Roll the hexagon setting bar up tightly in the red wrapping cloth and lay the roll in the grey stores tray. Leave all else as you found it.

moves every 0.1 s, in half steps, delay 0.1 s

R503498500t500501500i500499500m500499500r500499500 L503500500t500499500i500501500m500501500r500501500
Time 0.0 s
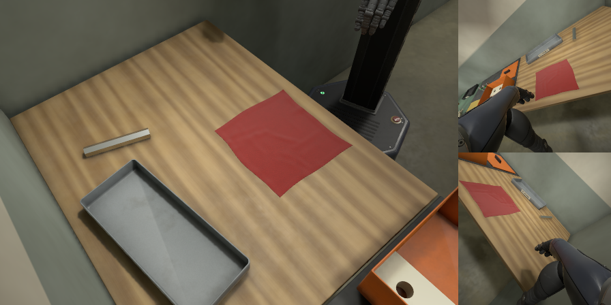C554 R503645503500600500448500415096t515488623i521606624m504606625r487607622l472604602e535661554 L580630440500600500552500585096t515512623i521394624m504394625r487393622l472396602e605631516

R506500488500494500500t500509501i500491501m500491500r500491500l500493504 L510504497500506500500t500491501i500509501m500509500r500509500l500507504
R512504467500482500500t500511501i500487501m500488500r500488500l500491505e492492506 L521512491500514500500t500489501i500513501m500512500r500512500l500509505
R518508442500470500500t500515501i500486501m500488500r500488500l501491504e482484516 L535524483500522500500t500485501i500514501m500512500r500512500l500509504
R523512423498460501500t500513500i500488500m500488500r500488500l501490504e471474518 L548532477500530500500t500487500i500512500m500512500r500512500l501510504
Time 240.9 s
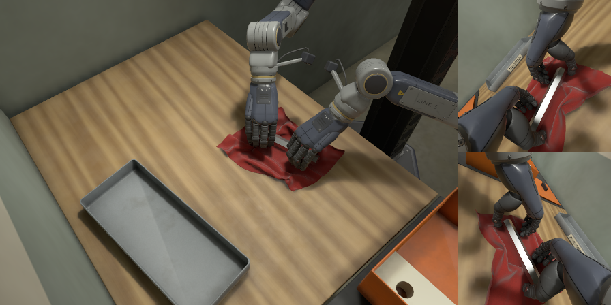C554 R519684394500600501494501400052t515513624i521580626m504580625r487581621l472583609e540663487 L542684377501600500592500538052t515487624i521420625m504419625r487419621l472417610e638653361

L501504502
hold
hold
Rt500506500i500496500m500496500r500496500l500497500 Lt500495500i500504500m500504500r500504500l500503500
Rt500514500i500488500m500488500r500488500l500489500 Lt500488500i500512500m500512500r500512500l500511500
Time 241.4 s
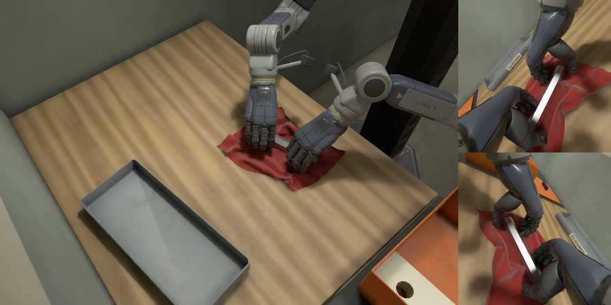C554 R519685394500600500494500400052t515513624i521580626m504580625r487581621l472583609e541663487 L542684377500600500592500538052t515487624i521420625m504419625r487419621l472417610e638653361

Ri500488500r500488500 Lt500488500i500512500m500512500r500512500
Rt500511500i500487500m500488500r500488500l500489500 L501498502t500489500i500512500m500512500r500512500l500510500
Rt500499500i500498499m500495500r500494500l500493500 Lt500501500i500502500m500502500r500506500l500507500
Rt501513497i500490498m500497499r500495500l500493500 Lt501487497i500509498m500503499r500505500l500507500
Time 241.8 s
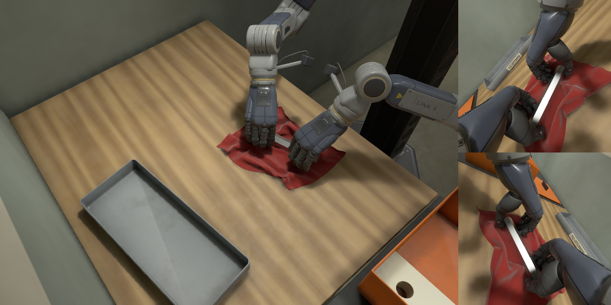C554 R519685394500600500494500400031t515523625i521571626m504569625r487568622l472572610e541663487 L542684377501600500592500538032t515478624i521429626m504432625r487432621l472428610e638653361

Rt502528491i500483495m500494498r500496500l500494500 Lt502473492i499517495m500506497r500504500l500506500
Rt503536487i499478494m500492497 Lt503464487i499522493m500509496
Rt502533487i499478493r500498500 Lm500507498
R504496502m500495498r500498500l500499500 Lt500472489m500505499r500502500l500502500
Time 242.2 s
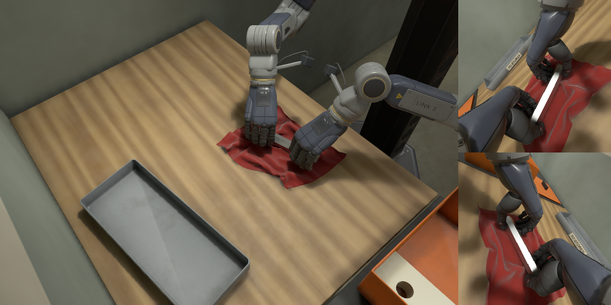C554 R519685394500600500494500400019t518532623i521569626m504562624r487562622l472564610e541663487 L542685377501600500592499539020t518470623i520431626m504438623r487438622l472436610e638654361

Rt500523490i500480494m500497499r500497500l500498500 L500494503i500518495m500504500r500503500l500503500
Lt499477490i500519494r500503500
Rt499524489m500497499 Ll500502500
R501496502t499525489i501480494r500498500l500498500
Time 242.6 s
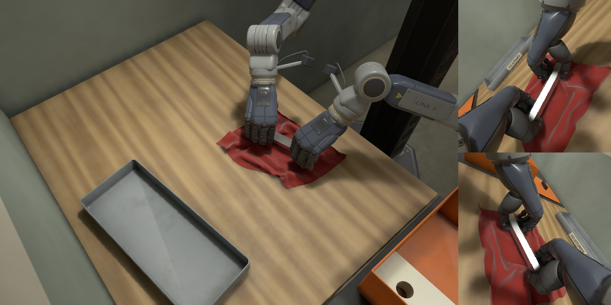C554 R519685394500600500493500400010t520537622i519565625m504558622r487559622l472562610e541663487 L542684377501600500592500539010t519464622i520435625m504442623r487440622l472439610e638654361

hold
R501496502
L501496502
Rt499523490m501497500l501499500
Rt498522490i500480494 Lt499479491i501518495
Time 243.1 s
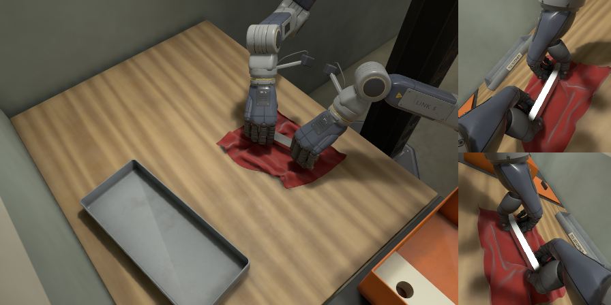C554 R519684394500600500493500400010t520537622i520565625m504558622r487558622l472560610e541663487 L542684377500600500592500539010t520464622i519435625m504442623r488441621l472439610e638654361

Rt498522491r500499500
R504494502t498521491i500481495 L501494502
R504488502t498520492i500482495 L501488502t498480492i500517495
R503482500t497519493r500499500l500499500 L501482504t497481492i500516495m500501500
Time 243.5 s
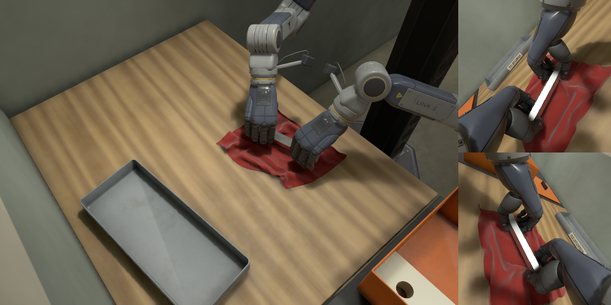C554 R519684394500600500493500400010t521536622i520565625m505557623r487557622l473559610e541663487 L542684377500600500592500539010t520464622i520436625m504443623r488441621l472439610e638653361

R501480502t497518493i500483495m500499499 L501478504
R501480502t497517494i500484496m500499500 L501480502t497482493i500515496m500500499
R503486500t497516495i500485496 L501486502m500500499
Rt496515495 Lt497483494
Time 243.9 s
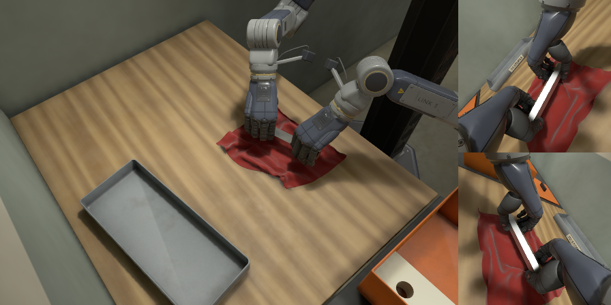C554 R519681394500600500493500400011t521535623i520565626m505557623r487556622l473558610e540662487 L542680377500600500592500539010t520464622i520435625m504442623r488441621l472439610e637652360

Rt496515495i500485496m499500500 Lt497483493
Rt496513496i500487497
R502496503t496512496m500501500
R506498508500504500500i500488497 L501498502500508500500t497481492i500516495m500501500
R510498513500512500500t496511496 L501498502500516500500
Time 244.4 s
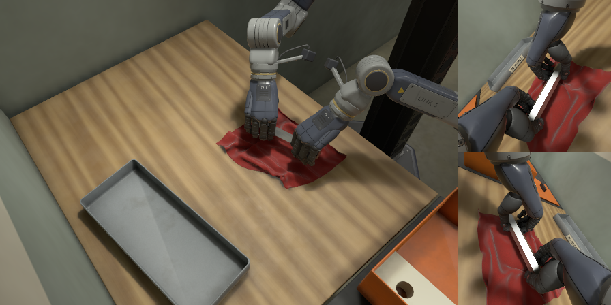C554 R519680394500600500493500400012t521534624i520565626m504558624r487556622l473558610e539662486 L542680377500600500592500538011t520465622i520436625m504442623r488441621l472439610e636652360

R514498514500518500500 L503498500500522500500t498480492
R516500518500522500500t496512496 L502500499500524500500e510486484
R514498514498520501500t497514496 L500500500500520500500
R510498510500512500500t497516495i501487497m500499500 L500500500500516500500
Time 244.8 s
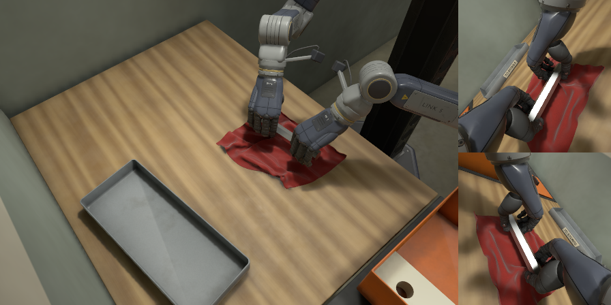C554 R522681397500600500477500403012t521534623i520565626m504558624r487556622l473558610e544665489 L542681377501600500597499524010t520464622i520436625m504442623r488441621l472439610e638651358

R506504508500504500500 L501504502500510500500
R504510505t496514495 L502510503
R504512502t496513496i500486496 L502512503t497481492
R504512502t496512496i500487496m500501500e499498506 L502510503
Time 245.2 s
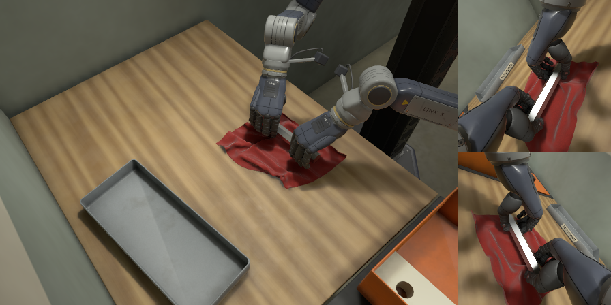C554 R523683398500600500473500404012t521534623i521565626m504557624r487556622l473558610e547667490 L542683377501600500598499519010t520464622i520436625m504442623r488441621l472439610e640650358

Rt496511497r500499500l500499500 L502504503
R501500502i500488497
Ri500488497
Rt496513496i500487497m500499500
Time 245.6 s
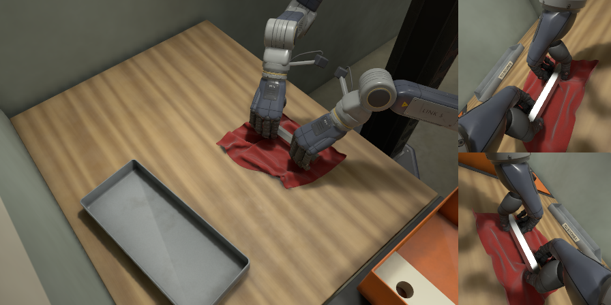C554 R523685398500600500473500404013t521534624i520564626m504558624r487555622l473557610e547667491 L542684377501600500598499519010t520464622i520436625m504442623r488441621l472439610e640651359

Ri500488497 L501498502t498486495i500512497
Rt495506498i500493498m500504501r500505501l499505500 Lt499495498i500504499m501500500
Rt495493500i501504499m500513501r500515501l499511501 Lt500501500i500499500m500499500r500499500l500499500
Rt494485500i501511499m500517501r500519500l500518500 Lt500502500i500498500m500498500r500497500l500497500
R502496503500500500500t495484501i501512500m500514501l500513500 Lt499502500i500497500m499496500r500496500l500496500
Rt496487500i500510500r500509499l501509499 Lt499503500i500497500m500495500r500495500l500495500
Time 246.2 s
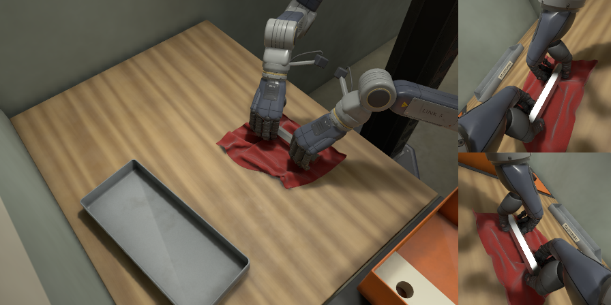C554 R523684398500600500473500404027t518527624i521569625m504569625r487568622l472567610e547667491 L542684377501600500598499519014t521467623i520433625m504441623r487440621l472438610e640651359

Rt498493500i500504500l500506499 Lt497513501i501490500m500489501r500484500l499484500
Rt500499500i500500499 Lt495515501i501490499m500486501r500486500
Rt501502500i500498500 L501496502t494514500i501491499m500484501l501489499
Lt497505500i501497499m500493501
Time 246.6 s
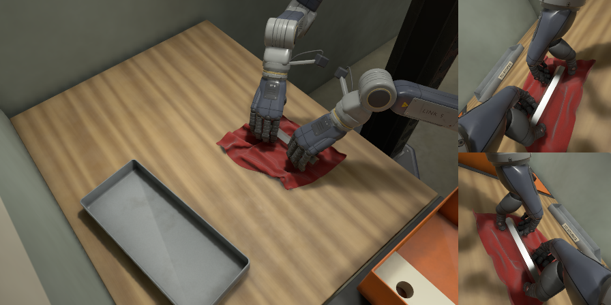C554 R523684398500600500473500404047t514515624i521578625m504576625r487576622l472578609e547667491 L542684377501600500598499519037t518479624i520423626m504430624r487426622l471424610e640651359

Lt499500500i500502500
Li500504501m500502501
L501498502
R501498502 Li500502500m500501500
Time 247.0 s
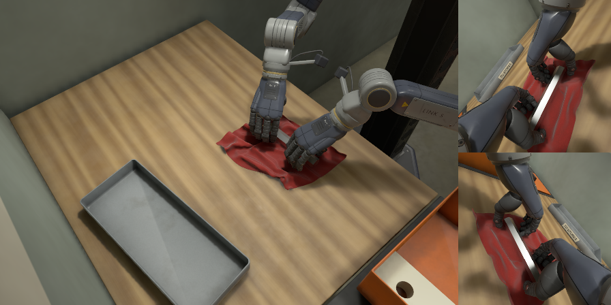C554 R523684398500600500473500404045t515517624i521577625m504576625r487577621l472579609e547667491 L542684377501600500598499518046t515484624i521422625m504423625r487423622l473421609e640651359

Ri500499500
R501496502 L501496502
hold
hold
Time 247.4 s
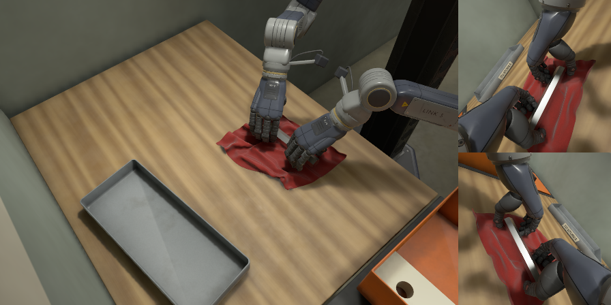C554 R523684398500600500473500404044t515517624i521576626m504576625r487577621l472579609e547667491 L542684377501600500598499519044t515483624i521424625m504424625r487423622l473421609e640651358

R501496502 L501496502
R501488502 L501488502
R501478502 L501478502
R501470502 L501470502
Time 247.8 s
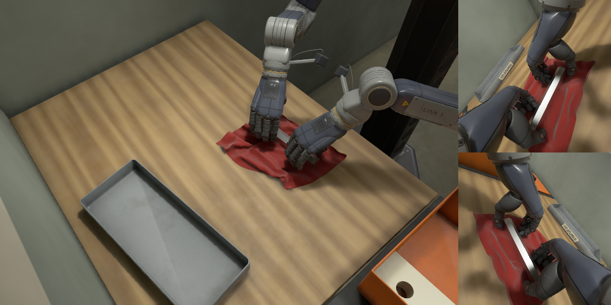C554 R523683398500600500473500404044t515517624i521576626m504576626r487577621l472579609e546667490 L542683377501600500598499518044t515483624i521424625m504424625r487423622l473421609e640650358

R501468502 L502468503
R501472502 L501474502
R501480502 L500480503
R501488502 L501488502
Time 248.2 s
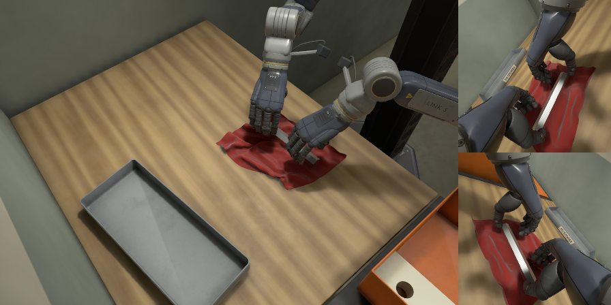C554 R523677398500600500473500404044t515517624i521576626m504576626r487577621l472579609e544665489 L542676377501600500598499519044t515483624i521424625m504424625r487423622l473421609e638648356

hold
L501498502
hold
R501500504t500504500i500495500m500495500r500496500l501495500 L504500502t500496500i500504500m500504500r500504500l500505500
R501502524500506500500t500511500i500489500m500489500r500489500l501494500 L523502500500494500500t500489500i500511500m500511500r500511500l500511500
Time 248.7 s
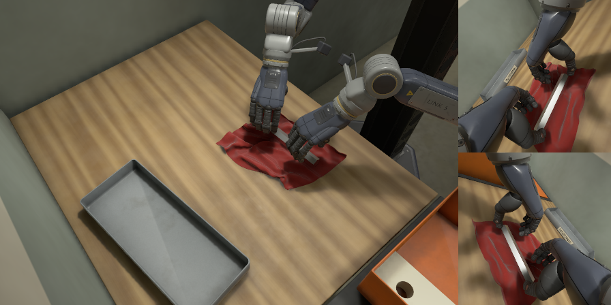C554 R523675398500600500473500404044t515517624i521576626m504576626r487577621l472579609e543665488 L542675377501600500598499518044t515483624i521424625m504424625r487423622l473421609e638648356

R503502546500512500500t500509499i500496499m500497499r500493500l500493500 L546502500500488500500t500493500i500503500m500502500r500505500l500506500e539512508
R505504562500518500500t500502500i500497500m500497500r500498500l500497500 L567504501500484500500t500499500i500501500m500502500r500502500e554516514
R507506571501520502500t500503500i500497500m500497500r500497500l500495500 L574506500500482500500t500498500i500504500m500504500r500503500l500503500
R506512559501516502500t501510498i500492499m500495499 L560510501500484500500i500504500m500505500
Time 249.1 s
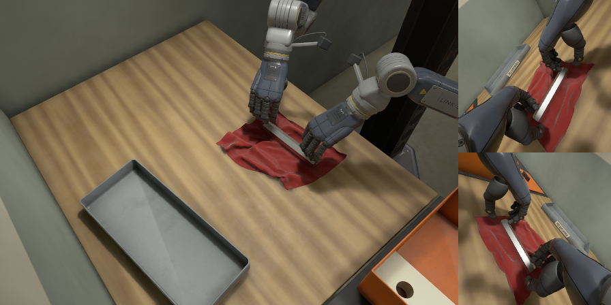C554 R523676407500600500465500406029t515526624i521569625m504570625r487569622l472572609e549669493 L551676377501600500597500526032t515476624i521429625m504429625r487430622l473428609e646650358

R504516540502510499500t500502500i500497500m500497500r500497500 L541516503499488498500i500505500m500504500
R503522523t500507498i500496499m500498499 L524522504i500501500
R504526512500502500500t501514496i500493498m500495499 L512524506t501487497i500507498m500504499
R506526508t500502500i500499500m500499500 L509526505t500498500i500501500m500501500
